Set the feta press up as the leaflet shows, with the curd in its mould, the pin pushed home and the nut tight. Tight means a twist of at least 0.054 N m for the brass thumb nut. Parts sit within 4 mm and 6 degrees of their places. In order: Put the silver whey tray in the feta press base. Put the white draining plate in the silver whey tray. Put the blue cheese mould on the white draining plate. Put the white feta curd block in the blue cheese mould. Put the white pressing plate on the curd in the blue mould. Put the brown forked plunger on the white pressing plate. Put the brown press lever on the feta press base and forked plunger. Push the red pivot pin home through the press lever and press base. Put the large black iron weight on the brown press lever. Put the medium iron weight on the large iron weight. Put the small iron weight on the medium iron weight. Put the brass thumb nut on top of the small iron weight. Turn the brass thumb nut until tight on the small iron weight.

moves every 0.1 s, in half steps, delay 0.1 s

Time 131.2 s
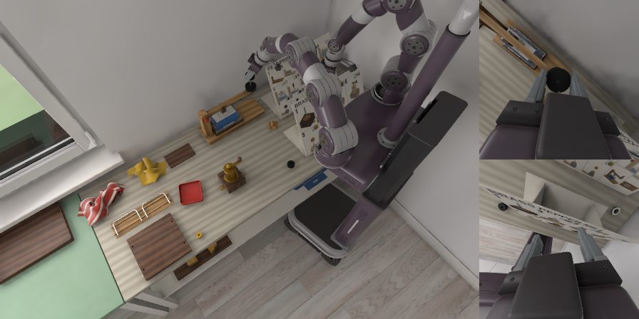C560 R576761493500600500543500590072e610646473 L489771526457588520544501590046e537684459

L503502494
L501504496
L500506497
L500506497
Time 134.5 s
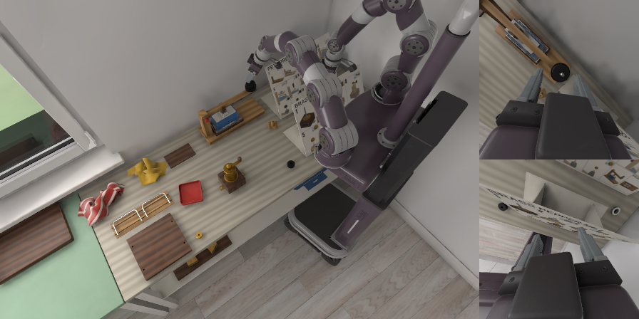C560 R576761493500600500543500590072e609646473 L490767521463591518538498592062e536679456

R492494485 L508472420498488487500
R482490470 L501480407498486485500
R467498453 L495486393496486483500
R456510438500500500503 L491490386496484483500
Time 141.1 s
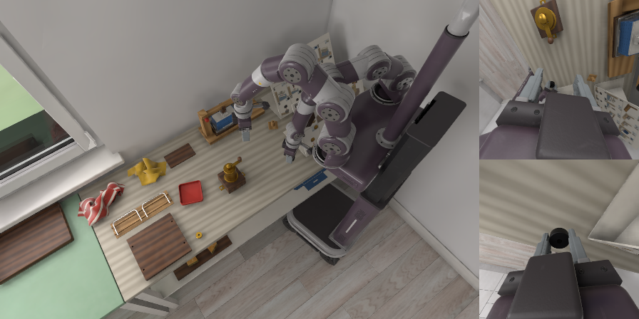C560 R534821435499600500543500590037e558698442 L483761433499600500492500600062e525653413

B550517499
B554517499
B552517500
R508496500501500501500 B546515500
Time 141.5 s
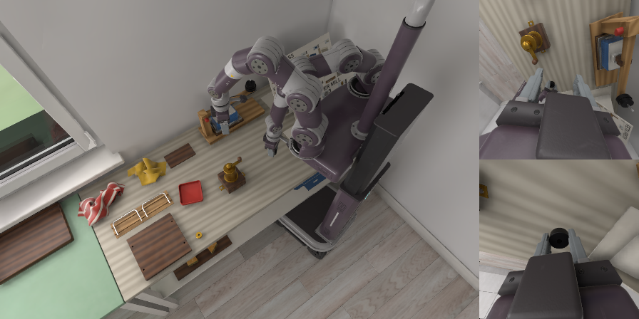C560 R512822446500600500543500590037e539699452 L460762444500600500492500600062e506653422

B536511500
B523507500
hold
hold
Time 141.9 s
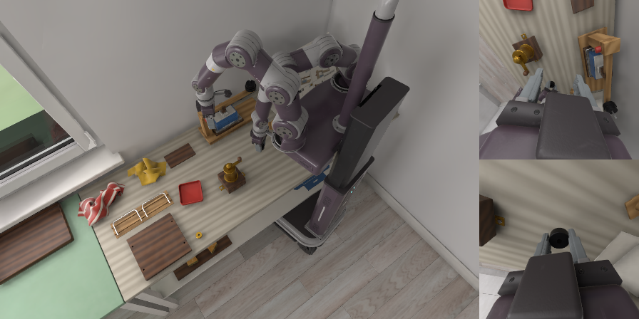C560 R499821453500600500543500590037e524698459 L448762451500600500492500600062e492652429

hold
hold
hold
hold
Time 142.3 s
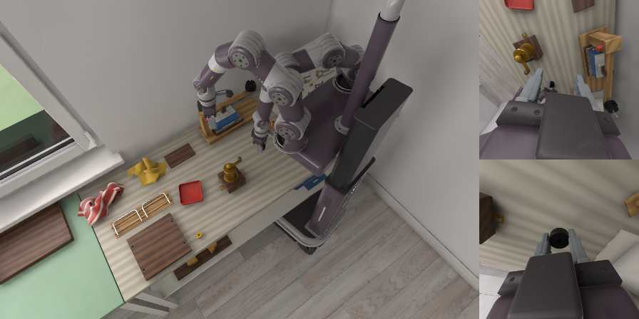C560 R501821452500600500543500590037e524698459 L449761450500600500492500600062e491652430

hold
hold
hold
hold
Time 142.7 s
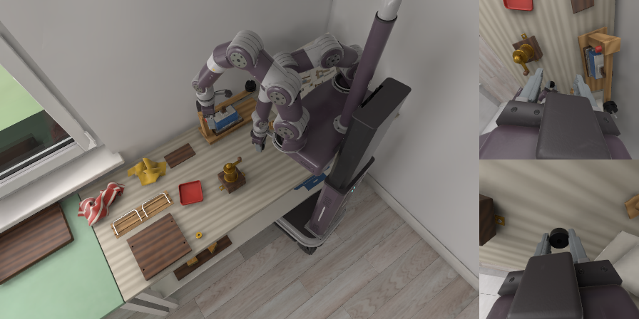C560 R500821452500600500543500590037e524698459 L448762450500600500492500600062e491653430

R502478504
R502458510
R502442521
R502434537
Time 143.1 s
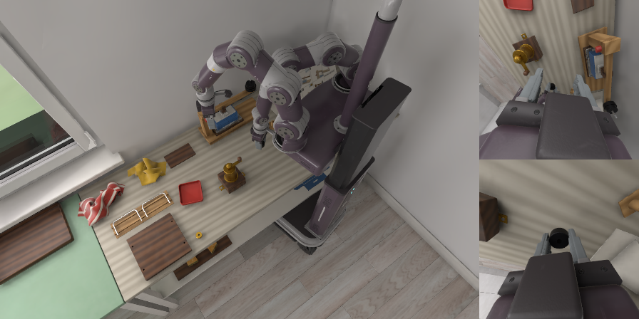C560 R500815454499600500543500590037e525694460 L448762450500600500492500600062e491653430

R504428555
R506428573
R504432585
R504436590
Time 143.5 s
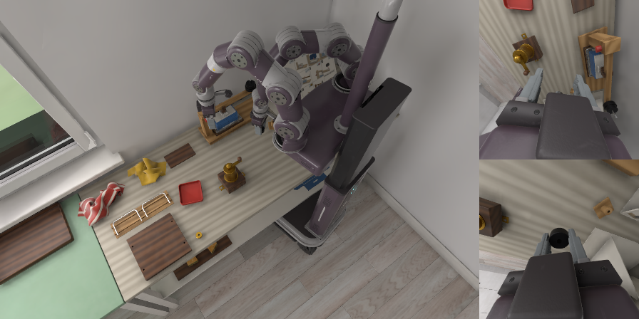C560 R500799469499600499543501590037e530678473 L448762450500600500492500600062e491653430

R502440593
R500440592500502500500
R497438592
R496434594
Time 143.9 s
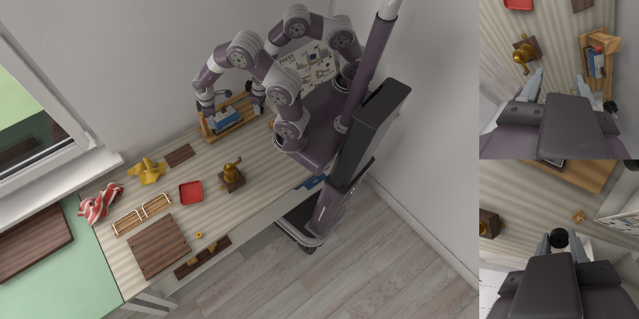C560 R500786489499600499544502590037e536668486 L448762450500600500492500600062e491653430

R493434591503500500500
R486438590
R479450592
R474460590
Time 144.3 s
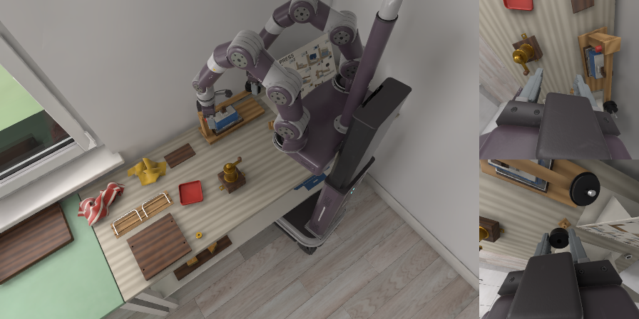C560 R497774506499600499544501590037e541663493 L449761450500600500492500600062e491653430

R474480579
R477496563
R485508543
R493514529
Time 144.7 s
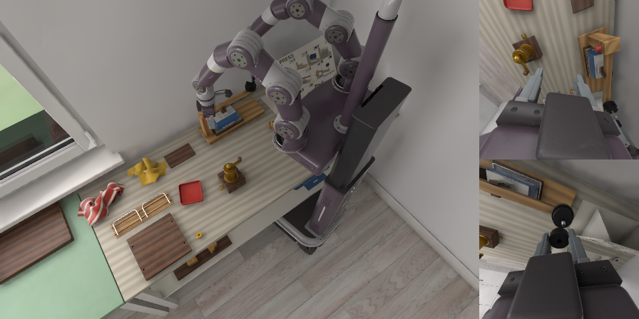C560 R492771522499600499544501590037e540666501 L448762450500600500492500600062e491653430

R498510514
hold
hold
hold
hold
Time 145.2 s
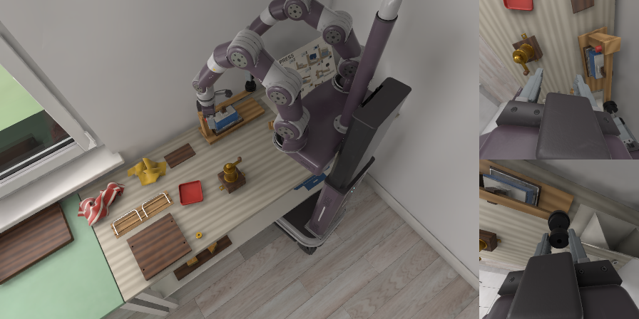C560 R491773524499600500544501590037e538668504 L448761450500600500492500600062e491653430

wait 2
R501500501
R500504500499500499500
R500504500
R501504499
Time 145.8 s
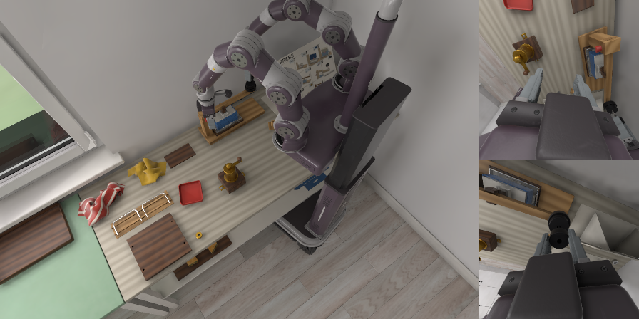C560 R490774525500600499544501590037e537669504 L448762450500600500492500600062e491653430

R504504498
R504506498
R503508500
R503508500
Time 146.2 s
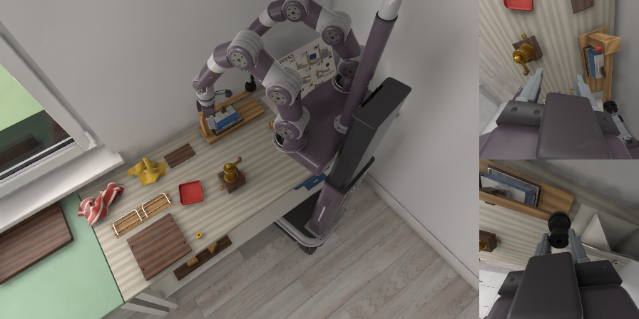C560 R491775524500600499544501590037e537670504 L448761450500600500492500600062e491653430

hold
hold
hold
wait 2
R500518500 L499510483
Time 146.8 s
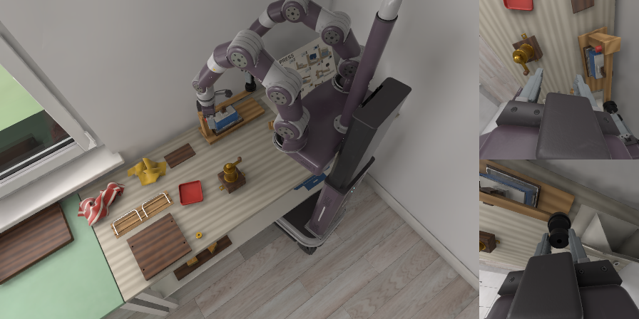C560 R491776524500600499544501590037e537671505 L448761450500600500492500600062e491653430

R499534501 L496522466
R499528501 L490532448
R501512501 L488540433
R503504500 L488548418
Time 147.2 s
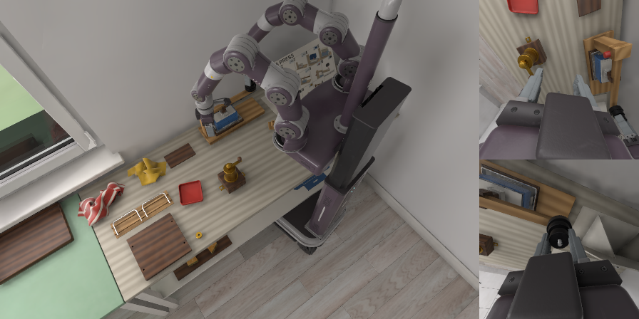C560 R490782525500600499544501590037e534674506 L446767442500600500492500600062e488654427

R503502500 L487554410500500500497
L484558407499500501507
R503500500500500500515 L483560409499500501505
R503500500 L482560407
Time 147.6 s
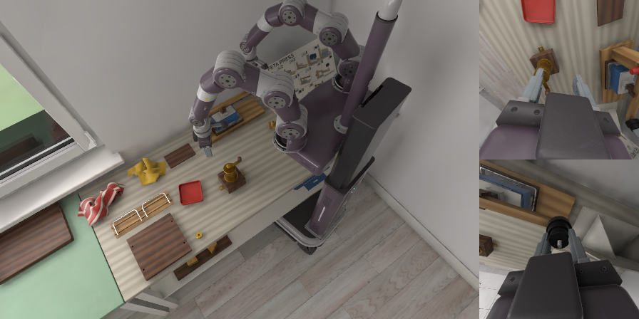C560 R490783525500600499544501590037e534675506 L443780423500600501492499600059e479661419

R503496500 L482560407
R503478500 L482558407
R504460498 L483556409497500503495
R510448498 L486558409
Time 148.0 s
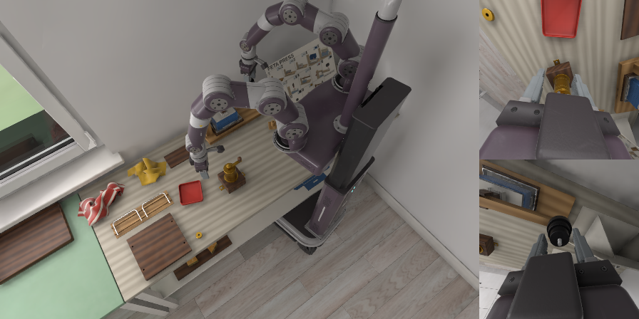C560 R490780525500600499544501590052e535674506 L438793403501600501492499600051e469671407

R517442499500502500500 L484560407
R533444500500506500500 L483560409
R549452496500508500500 L483558409497500500496
R563466493500512500500 L483556406
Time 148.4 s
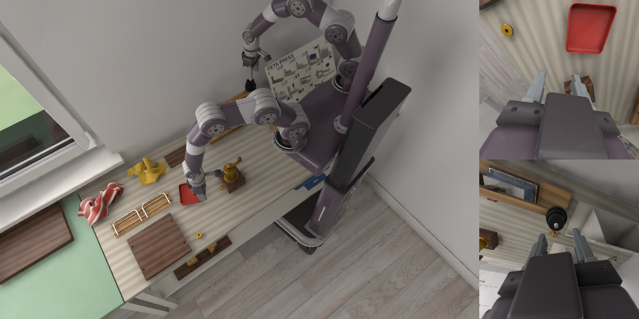C560 R496767524499600499547501588052e543663503 L434808381501600501492499600047e462688390

R575478492499514499500 L483554403
R589496492500516497500 L481554405
R596510493500518497500 L480552409
R602520492499518499500 L482550416
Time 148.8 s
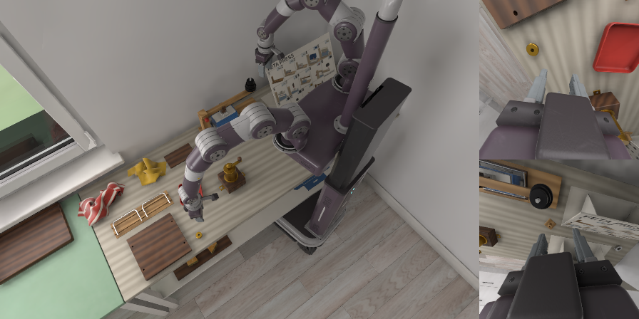C560 R511766523499600500556501583052e551657501 L430819363501600501492499600047e461700380

R603524497499518499500 L485544427
R603528502500520497500 L489536447
R604530508501520499500 L493528466
R601528514501518499500 L496516483
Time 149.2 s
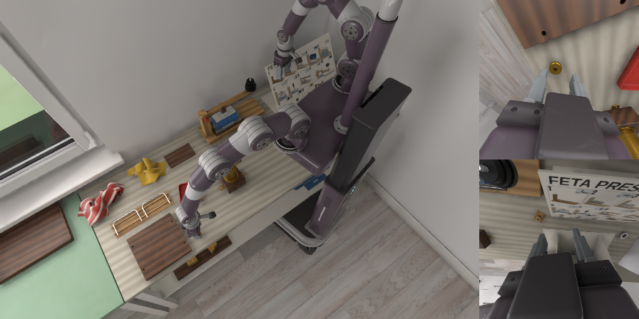C560 R533771523499600500567501574052e560653502 L427829349501600501493499600047e462714371

R596526520500518497500
R583530519500516497500 L499496499
R567534515501514499500
R546534509501510499500
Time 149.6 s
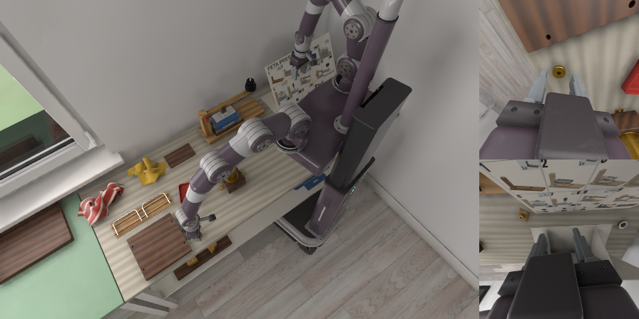C560 R551778526499600499576501565052e567654508 L426830348500600500492500600047e462718370

R526530504501508499500
R511518502
hold
hold
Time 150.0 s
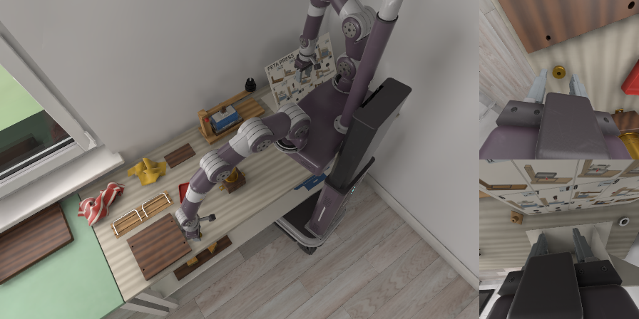C560 R556783527500600500579500561052e567658513 L426830348500600500492500600047e462718370

hold
hold
hold
R503502503
hold
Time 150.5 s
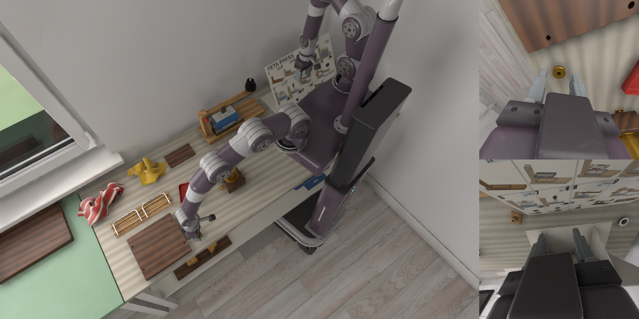C560 R556783527500600500579500561052e567658513 L426830348500600500492500600047e462718371

hold
hold
L503514500
L504530501
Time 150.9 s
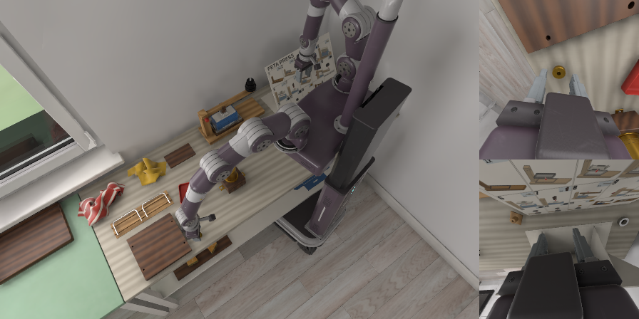C560 R556783527500600500579500561052e567658513 L426830348500600500492500600047e462718371

L504528501
L503516500
L503506500
L503502500
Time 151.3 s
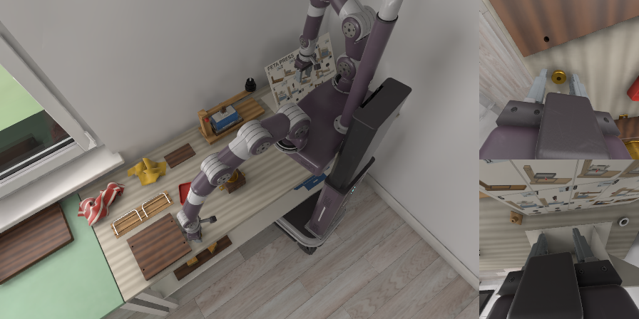C560 R556783527500600500579500561052e567658513 L426836348500600500492500600047e462723370

hold
L503498500501500501469
hold
L501498501
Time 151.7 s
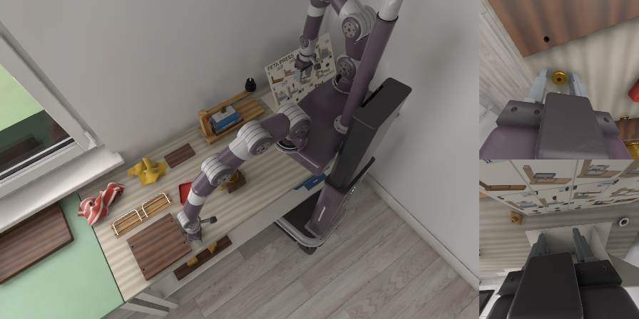C560 R556783527500600500579500561052e567658513 L427836347500600500492500600047e462724370

hold
hold
hold
L503484500
L503458500
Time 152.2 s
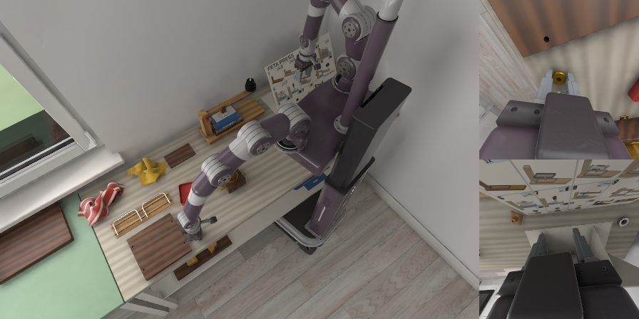C560 R556783527500600500579500561052e567658513 L427836348500600501492499600027e462722370

L501454501
L501474501
hold
hold
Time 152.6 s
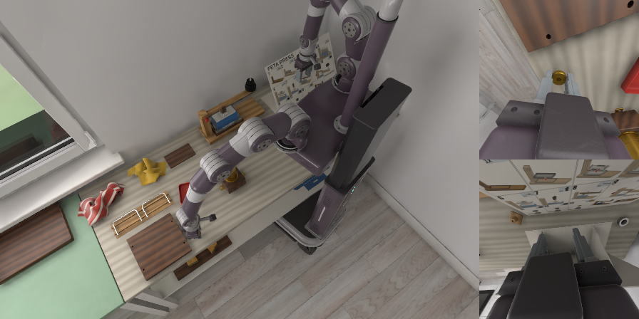C560 R556783527500600500579500561052e567658513 L427829348500600500492500600027e462717370

hold
hold
L506484517499496501500
L509474535499492501500
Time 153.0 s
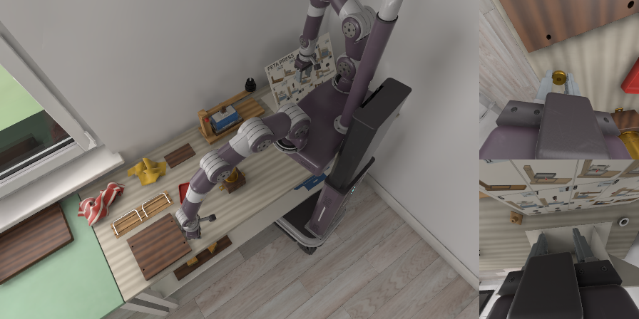C560 R556783527500600500579500561052e567658513 L427829348500600500492500600027e462715371

L510466558500490500500
L511460575501488499500
L515456587501486499500
L519454598501484499500
